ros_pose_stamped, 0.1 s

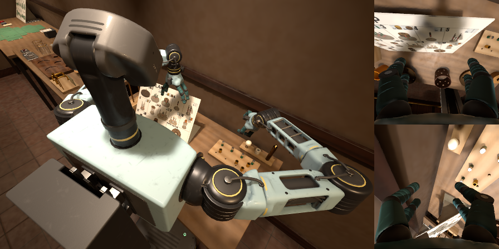R 574 -222 234, 52 31 -79, -83 -2 -55, 66, tips 19 -40 131, 19 42 132, -19 42 132, -19 -42 132. L 515 158 310, 0 0 -100, 0 -100 0, 112, tips 19 66 131, 19 -66 131, -19 -66 131, -19 66 131. Base. Camera -101 -233 857, 61 31 -72, 48 -88 2
right_pose: {position: {x: 0.5743, y: -0.2216, z: 0.2338}, orientation: {x: -0.706, y: 0.631, z: -0.094, w: 0.306}}
right_gripper: {position: 0.0656}
right_thumb: {thumb_x: 0.0186, thumb_y: -0.0398, thumb_z: 0.1314}
right_index: {index_x: 0.0186, index_y: 0.0420, index_z: 0.1316}
right_middle: {middle_x: -0.0186, middle_y: 0.0420, middle_z: 0.1316}
right_ring: {ring_x: -0.0186, ring_y: -0.0420, ring_z: 0.1315}
left_pose: {position: {x: 0.5154, y: 0.1582, z: 0.3103}, orientation: {x: -1.000, y: 0.000, z: 0.001, w: 0.001}}
left_gripper: {position: 0.1117}
left_thumb: {thumb_x: 0.0186, thumb_y: 0.0661, thumb_z: 0.1310}
left_index: {index_x: 0.0186, index_y: -0.0661, index_z: 0.1310}
left_middle: {middle_x: -0.0186, middle_y: -0.0661, middle_z: 0.1310}
left_ring: {ring_x: -0.0186, ring_y: 0.0662, ring_z: 0.1310}
base: {forward: 0.0000, left: 0.0000, turn_left: 0.000}

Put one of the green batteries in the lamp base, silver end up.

right_pose: {position: {x: 0.5665, y: -0.2099, z: 0.1792}, orientation: {x: -0.669, y: 0.717, z: -0.098, w: 0.169}}
right_gripper: {position: 0.0454}
right_thumb: {thumb_x: 0.0186, thumb_y: -0.0283, thumb_z: 0.1314}
right_index: {index_x: 0.0186, index_y: 0.0309, index_z: 0.1316}
right_middle: {middle_x: -0.0186, middle_y: 0.0309, middle_z: 0.1316}
right_ring: {ring_x: -0.0186, ring_y: -0.0310, ring_z: 0.1315}
left_pose: {position: {x: 0.5153, y: 0.1582, z: 0.3104}, orientation: {x: -1.000, y: 0.000, z: 0.001, w: 0.000}}
base: {forward: -0.0001, left: 0.0002, turn_left: 0.000}
